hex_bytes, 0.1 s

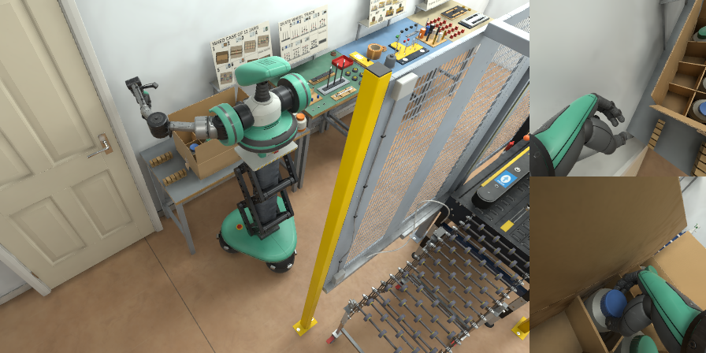R -169 1644 1616, -1 100 -6, -42 -6 -91, 47, tips 15 17 124, 24 80 126, 6 79 125, -10 42 56, -22 42 51. L -642 1383 1603, 3 97 -26, 10 -26 -96, 17, tips 15 -31 124, 24 -62 125, 6 -63 125, -10 -40 66, -21 -39 59. Base. Camera 1765, 1 78 63, 100 -1 0

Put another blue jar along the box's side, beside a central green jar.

8047FD8048008008007E58007CF80180182180080081A800800800800800800800800800800800800800D23800800800800800800800800800800800800800800800800800800
